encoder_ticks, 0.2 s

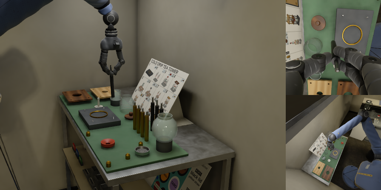R joints 126 20 -116 104 -70 30 -18, 731 -22 255, 0 0 -100, -99 -16 0, 2, tips 0 -13 176, 15 9 178, -15 14 178. Torso joints 600. Base. Camera 482 -1605 643, 24 92 -31, 97 -25 1
3486,2271,729,3229,1254,2385,1847,2,0,-13,176,15,9,178,-15,14,178,600,0,0,2048

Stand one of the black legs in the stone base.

3480,2255,749,3250,1260,2380,1891,0,0,-1,171,15,2,175,-15,2,173,600,0,0,2048
